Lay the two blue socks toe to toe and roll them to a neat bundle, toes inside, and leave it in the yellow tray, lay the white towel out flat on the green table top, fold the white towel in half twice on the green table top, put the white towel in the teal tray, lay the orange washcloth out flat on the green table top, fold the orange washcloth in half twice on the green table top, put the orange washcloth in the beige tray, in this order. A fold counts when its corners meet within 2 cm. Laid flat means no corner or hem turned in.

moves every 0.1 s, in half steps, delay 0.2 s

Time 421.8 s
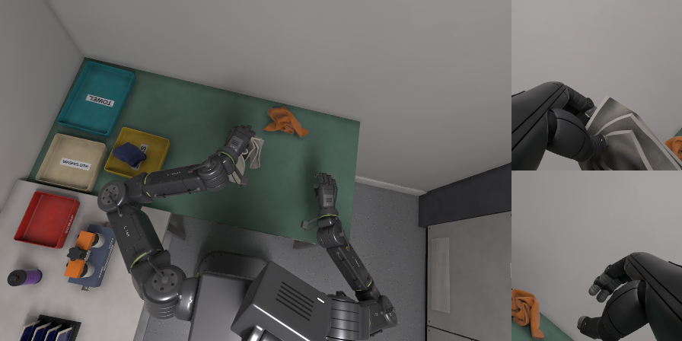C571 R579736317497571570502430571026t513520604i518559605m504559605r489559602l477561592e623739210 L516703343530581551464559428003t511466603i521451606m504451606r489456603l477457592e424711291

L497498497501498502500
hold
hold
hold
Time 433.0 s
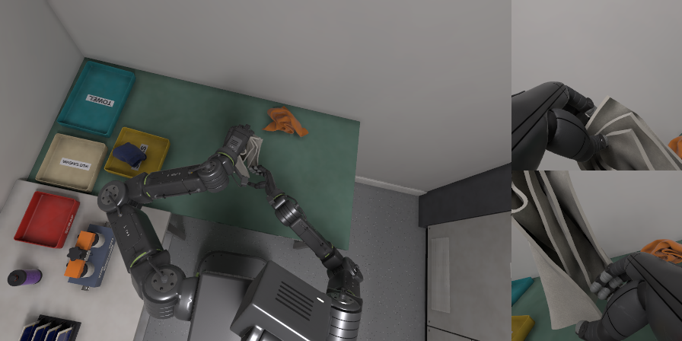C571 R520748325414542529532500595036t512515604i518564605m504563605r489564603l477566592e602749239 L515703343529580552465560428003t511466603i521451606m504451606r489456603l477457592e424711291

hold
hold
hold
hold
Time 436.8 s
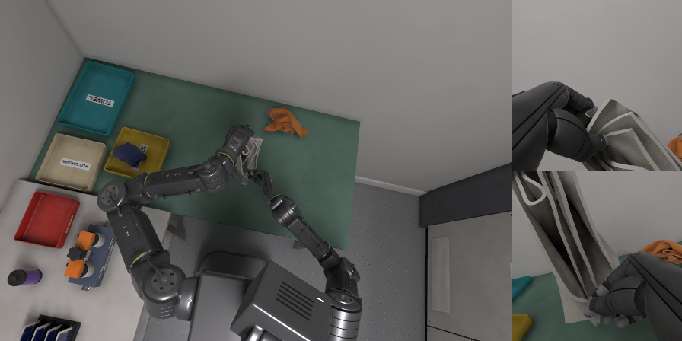C571 R518748324416545530533498595000t512536605i514547606m502540606r489539602l476540592e601750238 L515703343529580552465560428003t511466603i521451606m504451606r489457603l477457592e424711291

R509464474502502490500
R512462477502504490500e512490511
R513460481501504492500
R511462485502504490500
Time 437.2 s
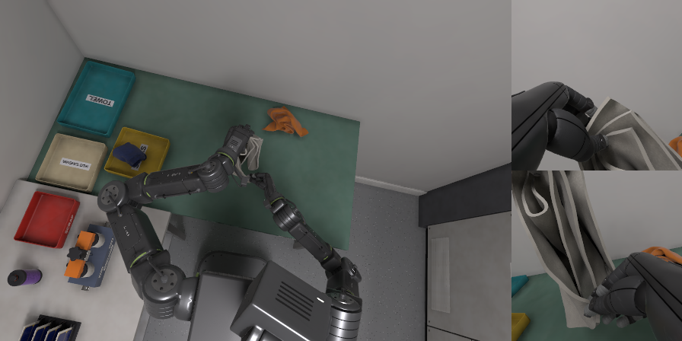C571 R520744320419549531534496594000t512536605i514547607m502540606r489539602l476540592e602750238 L515703343529580552465560428003t511466603i521451606m504451606r489457603l477457592e424711291

R509462489502502490500
R506464492504502489500
R505464493504504489500
R505464493504504489500
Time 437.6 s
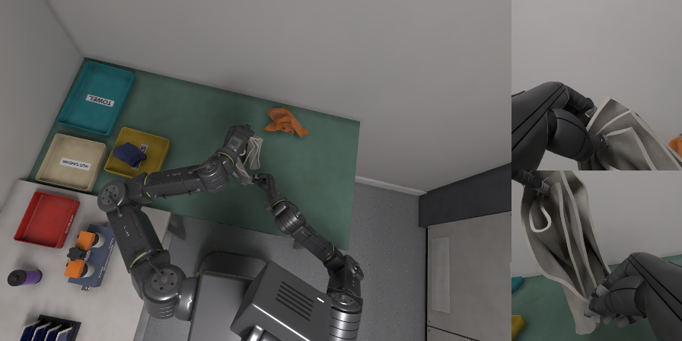C571 R522738318422553533536493593000t512536605i514547607m502540606r489539602l476540592e603748241 L515703343529580552465560428003t511466603i521451606m504451606r489457603l477457592e424711291

R505464493504504489500
R505464496504504489500
R505464496504504489500
R503464497505504488500
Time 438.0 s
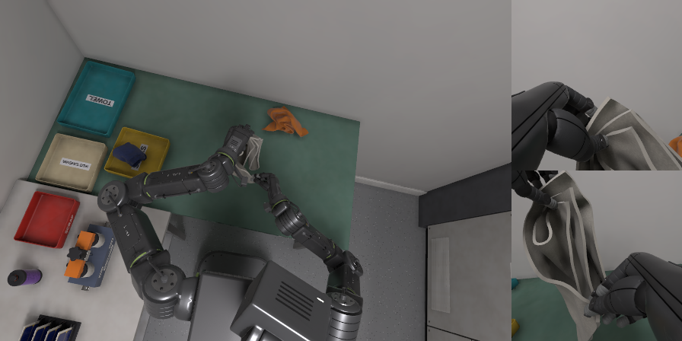C571 R523732317426557536537489592000t512536605i514547607m502540606r489539602l476540592e603747244 L515703343529580552465560428003t511466603i521451606m504451606r489457603l477457592e424711291

R503464497505504488500
R503470497505504490500
R503480497
hold
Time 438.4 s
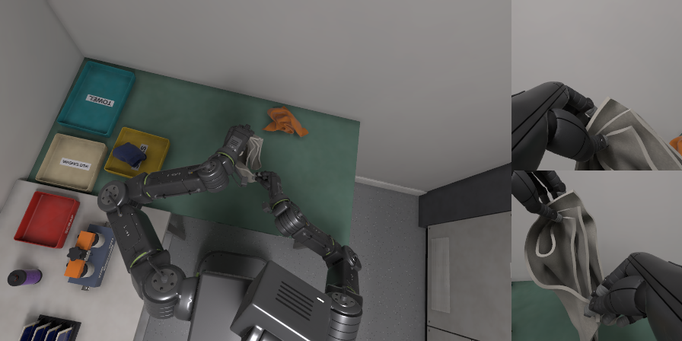C571 R523727317431561539538485591000t512536605i514547607m502540606r489539602l476540592e601746249 L515703343529580552465560428003t511466603i521451606m504451606r489457603l477457592e424711291

hold
hold
R500498497
hold
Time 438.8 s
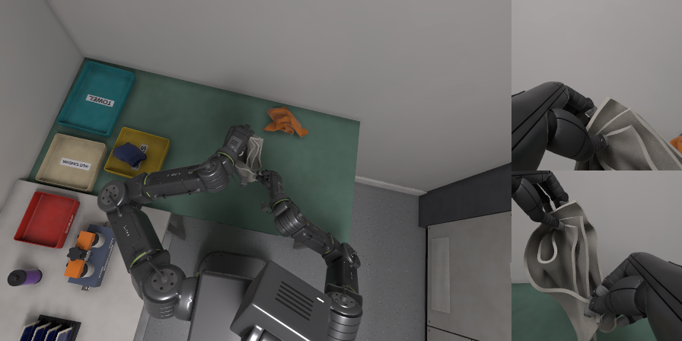C571 R524725317433562540539483591000t512536605i514547607m502540606r489539602l476540592e600745250 L515703343529580552465560428003t511466603i521451606m504451606r489457603l477457592e424711291

hold
hold
hold
hold
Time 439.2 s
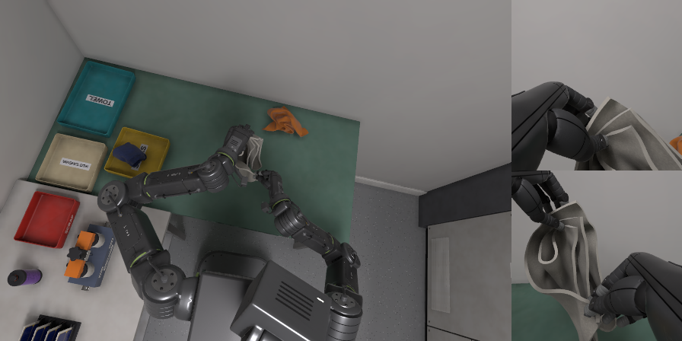C571 R524725317433562540539483591000t512536605i514547607m502540606r489539602l476540592e600745250 L515703343529580552465560428003t511466603i521451606m504451606r489457603l477457592e424711291

hold
hold
hold
hold
hold
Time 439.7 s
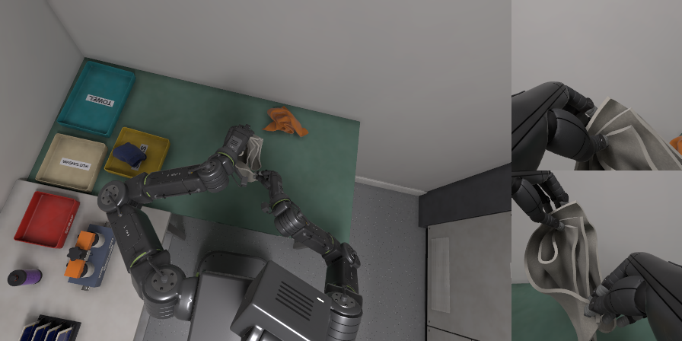C571 R524725317433562540539483591000t512536605i514547607m502540606r489539602l476540592e600745250 L515703343529580552465560428003t511466603i521451606m504451606r489457603l477457592e424711291

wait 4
R518490508503490492500
R535482520508480485500
R549474529513472478500e583440513
R554472530515468477500
R557470530516468476500
R556468528516468476500
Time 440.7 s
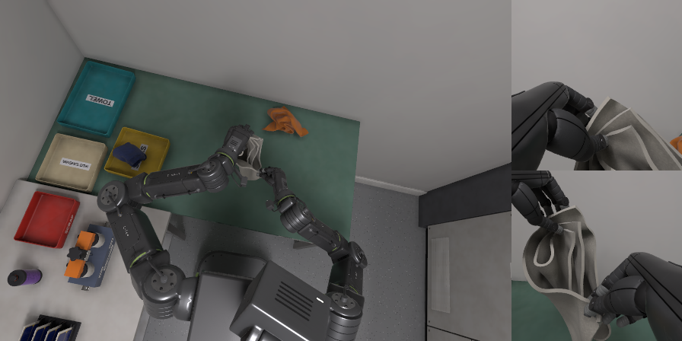C571 R528723320434565537530478593000t512536605i514547607m502540606r489539602l476540592e607741252 L515703343529580552465560428003t511466603i521451606m504451606r489457603l477457592e424711291

R553466528516468476500
R550464528515466477500
R550464528515466477500
R550464528515468477500
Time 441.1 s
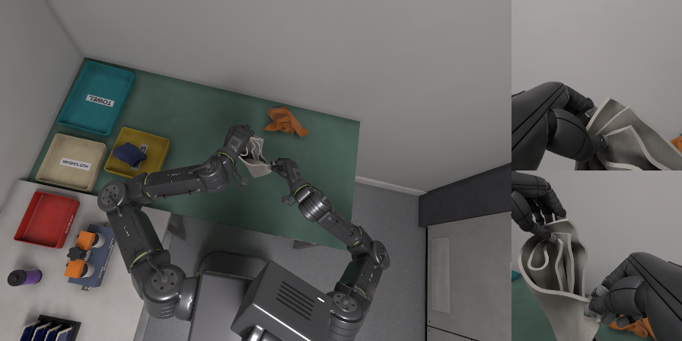C571 R537719325437571531509467594000t512536605i514547607m502540606r489539602l476540592e620729252 L515703343529580552465560428003t511466603i521451606m504451606r489457603l477457592e424711291

R549462526515468477500
R548462525516468479500
R544462523518468482500
R542464522522468486500
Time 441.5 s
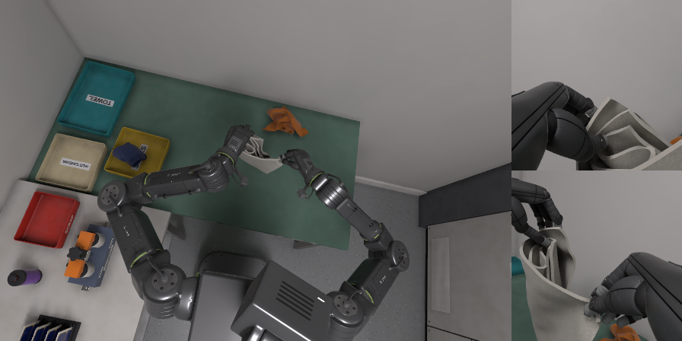C571 R545714329442577525487460591000t512537605i514547607m502540606r489539602l476540592e628717253 L515703343529580552465560428003t511466603i521451606m504451606r489457603l477457592e424711291

R543464519523468490500
R543464519525468492500
R543462519526468493500
R541460520526468493500
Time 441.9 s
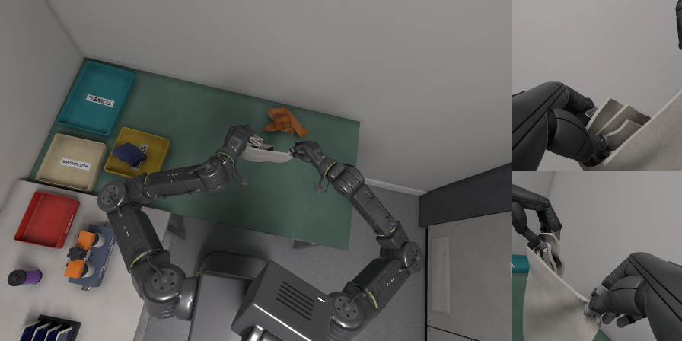C571 R552708333445580523467453582000t513537605i514548607m502539606r489539602l476540592e632709252 L515703343529580552465560428003t511466603i521451606m504451606r489457603l477457592e424711291

R538458520526468493500t503526489
R537458518525466495500
R536458517523466493500
R537458516525466492500
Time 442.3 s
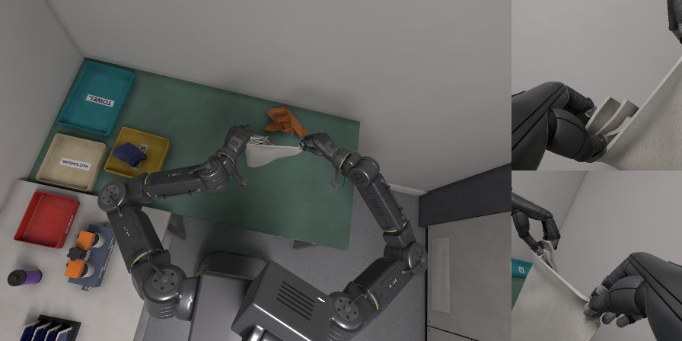C571 R559703336444579524452445568000t513537605i514548607m502539606r489539602l476540592e633707252 L516703343529580552465560428003t511466603i521450606m504451606r489458603l477457592e424711291

R536454514526466493500
R535452513526466493500
R533450514526468493500
R529452512523470493500
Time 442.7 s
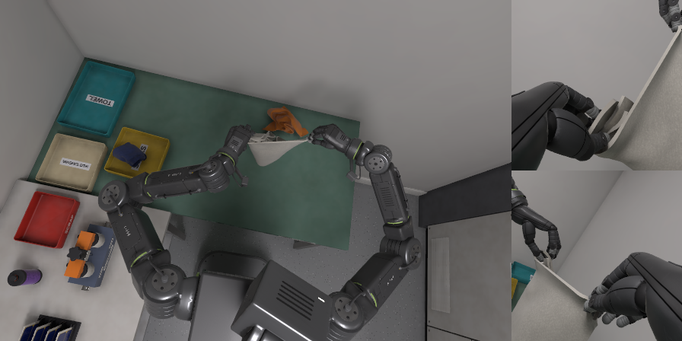C571 R564696340442578524438439550000t514540605i514549607m502539606r489539602l476540592e630707257 L516703343529580552465560428002t514465603i521449606m504452606r489458602l477457592e425711291

R521464509517478496500m502495497
R506494498500500500500 L499498496
L500498497500500500500
hold
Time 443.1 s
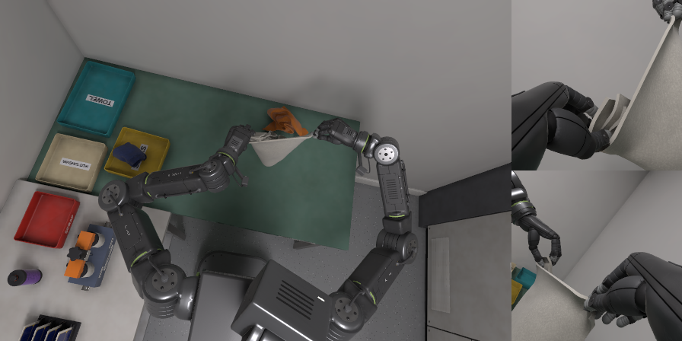C571 R566692341441577524433437539000t515540604i513551607m503537605r489539602l476540592e628707260 L516703343529580552465560428001t517464603i521448606m504453605r489458602l477457592e425711291

hold
R502498499
hold
hold
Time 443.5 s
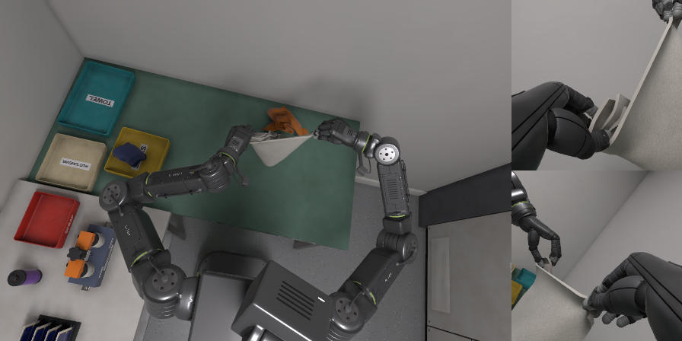C571 R566692341441577524433436539000t516541605i514551607m504538605r489539602l476540592e628707260 L516703343529580552465560428001t517464603i521448606m504453605r489458602l477457592e425711292

hold
hold
hold
hold
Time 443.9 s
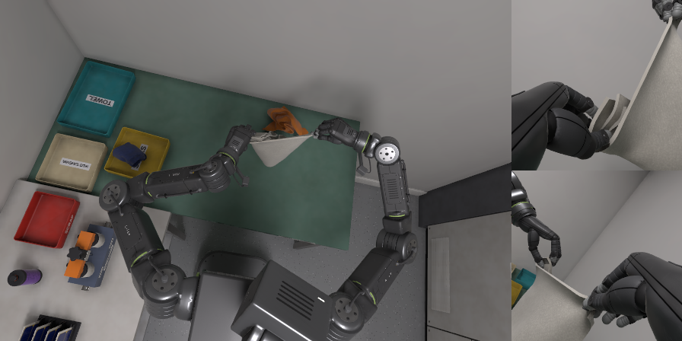C571 R566692341441577524433436539000t516541605i514551607m504538605r489539602l476540592e628707260 L516703343530580552465560428001t517464603i521448606m504453605r489458602l477457592e425711292

hold
hold
hold
L499500496t499479489m500507497l499500500
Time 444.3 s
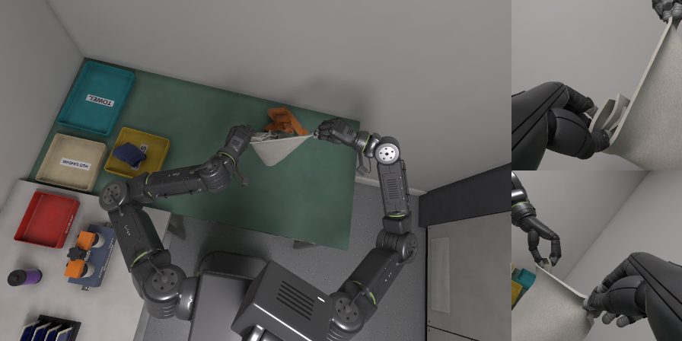C571 R566692341441577524433436539000t516541605i514551607m504538605r489539602l476540592e628707260 L516703343530580552465560428001t517464603i521448606m504453605r489458602l477457592e425711292

L503500495t498489495i496510496m500500499r499493501l498494501
L506498495t496511501i497495499m500486500r500483501l497485502
L506496495t495526501i499483499m500481500r499474500l501478501
L505494496t495529501i498482499r501482499l501479499
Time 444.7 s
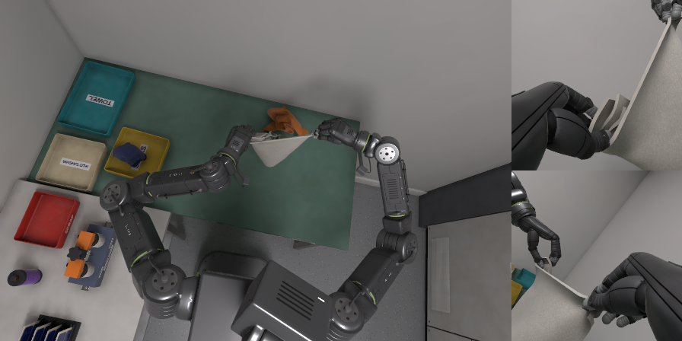C571 R566692341441577524433436539000t516541605i514551607m504538605r489539602l476540592e628707260 L517703342529580552465560428002t517464603i520447606m504452605r489454603l476453592e425711292

L503492497t496525500i498485499m500487500r501490499l501487499
R497500497 L500488497501504502500t499510500i499494500m500493500r501494499l501492498
L496482498500510503500t500501500i500499500l501496499
L492472499501512504500
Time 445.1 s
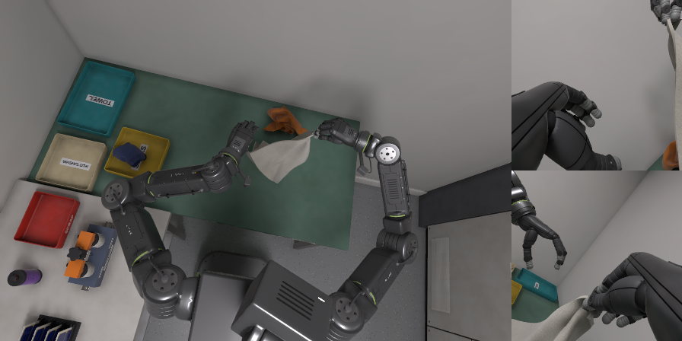C571 R567692341441577524433437539000t517540605i514551607m504538605r489539602l476540592e628707260 L518702342529580552465560428051t512493604i517429605m503432605r490433602l476430593e427711293

L489466499500514506500i500501500
L490468501500514506500
L492474499500516506500
L494484500502520509500
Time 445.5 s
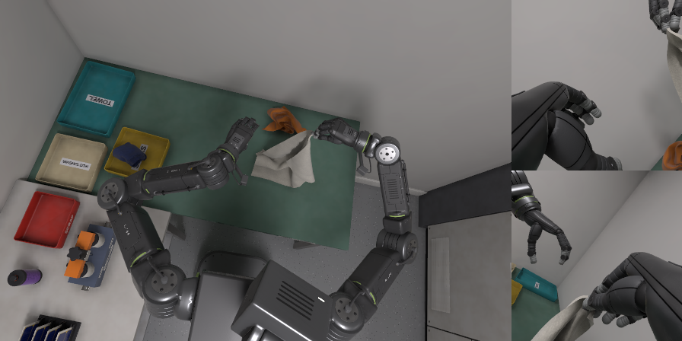C571 R567692341441577524433437539000t517540605i514551607m504538605r489539602l476540592e628707260 L517698342530581550459559430051t513492604i518429605m503429605r490429602l477427592e425708293

L496492498503524513500
L496502495505526515500
L498510491506528516500
L498518489504530517500
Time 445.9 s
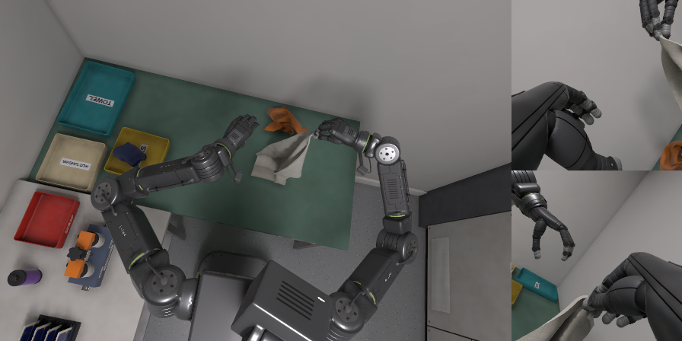C571 R567692341441577524433437539000t517540605i514551607m504538605r489539602l476540592e628707260 L516696343531582547448557436050t513492604i518429605m503429605r490429602l477427592e422704292

L498526486504530517500
L498534483504530517500
L498540483504530517500
L499548480504530517500
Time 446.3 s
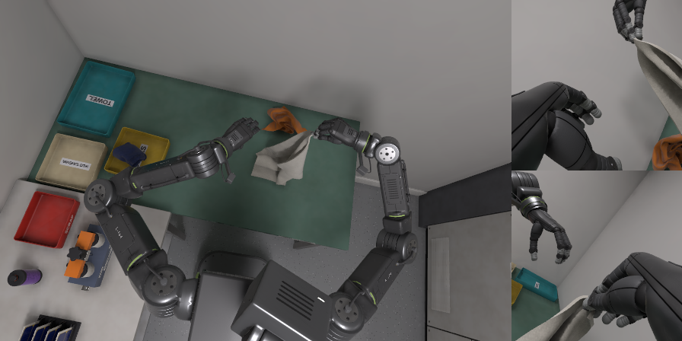C571 R567692341441577524433437539000t517540605i514551607m504538605r489539602l476540592e628707260 L516699341531584545433553447050t513492604i518429605m503429605r490429602l477427592e419702291

L499554477504528517500
L502562475504528517500
L503568473504530517500
L502576472504530517500
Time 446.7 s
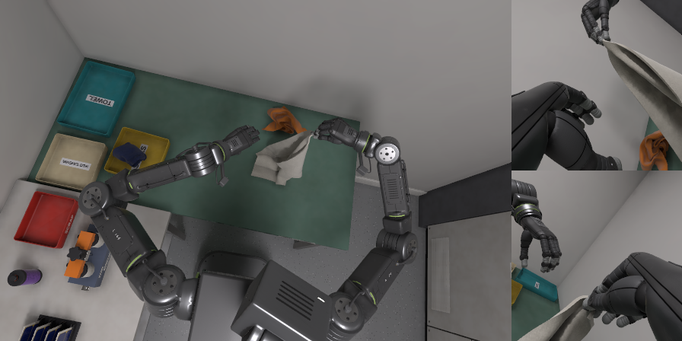C571 R567692341441577524433437539000t517540605i514551607m504538605r489539602l476540592e628707260 L516707338529586542421547460050t513492604i518429605m503429605r490429602l477427592e416702288

L502584472504530517500e491508489
L501592467504530517500
L503598466506530519500
L504604462506530519500
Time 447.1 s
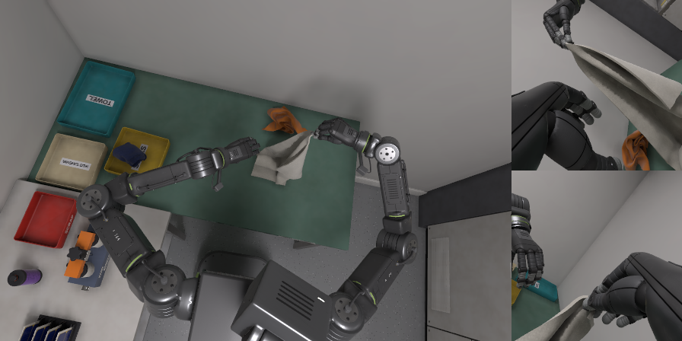C571 R567692341441577524433437539000t517540605i514551607m504538605r489539602l476540592e628707260 L517720334528587540411539475050t513492604i518429605m503429605r490429602l477427592e414703286

L507604462504528517500
L506578471502520511500
hold
hold
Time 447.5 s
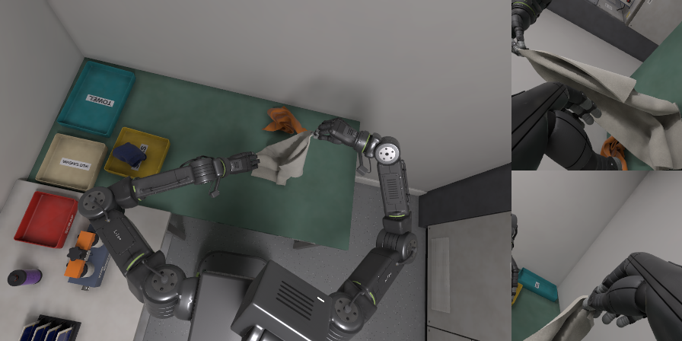C571 R567692341441577524433437539000t517540605i514551607m504538605r489539602l476540592e628707260 L517736328525589538405531491050t513492604i518429605m503429605r490429602l477427592e414706285

hold
hold
hold
hold
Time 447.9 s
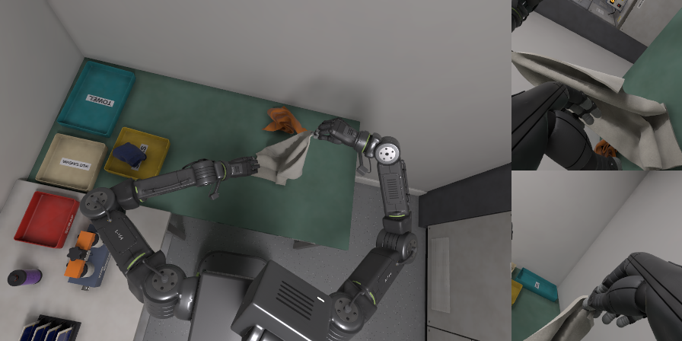C571 R567692341441577524433437539000t517540605i514551607m504538605r489539602l476540592e628707260 L517740327525589538405529494050t513492604i518429605m503429605r490429602l477427592e414708284

hold
hold
hold
hold
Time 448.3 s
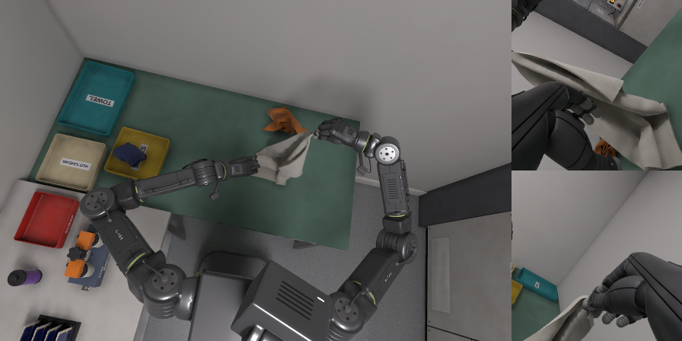C571 R567692341441577524433437539000t517540605i514551607m504538605r489539602l476540592e628707260 L517740327525589537405529494050t513492604i518429605m503429605r490429602l477427592e414708284

hold
hold
hold
hold
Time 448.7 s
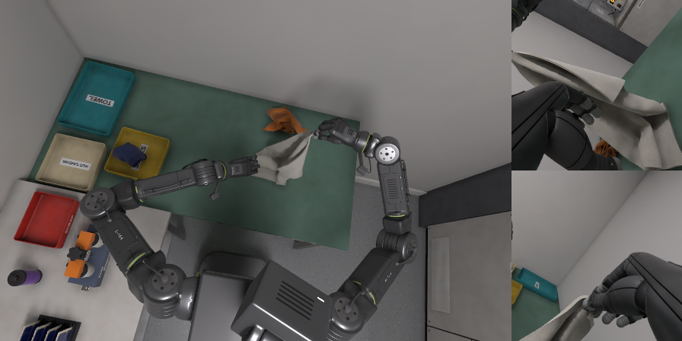C571 R567692341441577524433437539000t517540605i514551607m504538605r489539602l476540592e628707260 L518740327525589537405529494050t513492604i518429605m503429605r490429602l477427592e414708284

hold
hold
hold
hold
